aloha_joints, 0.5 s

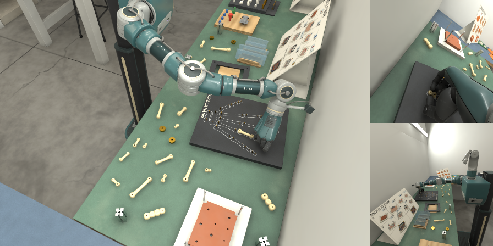R joints 79 25 -81 47 45 -100 119, 697 -306 16, 9 -1 -100, -14 -99 -1, 7, tips 17 29 107, 19 59 107, 6 44 66, -10 42 59, -21 41 53. Torso joints 654. Base. Camera 632 -919 877, -25 54 -80, 91 41 -1
[1.377, 0.442, -1.414, 0.816, 0.791, -1.742, 2.081, 0.08, 0.017, 0.029, 0.107, 0.019, 0.059, 0.107, 0.006, 0.044, 0.066, -0.010, 0.042, 0.059, -0.021, 0.041, 0.053, 0.654, 0.000, 0.000, 0.000]

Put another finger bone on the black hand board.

[1.413, 0.594, -1.445, 1.045, 0.836, -1.765, 2.032, 0.06, 0.017, 0.032, 0.107, 0.018, 0.061, 0.108, 0.006, 0.043, 0.072, -0.010, 0.041, 0.065, -0.021, 0.039, 0.058, 0.655, 0.000, 0.000, 0.000]
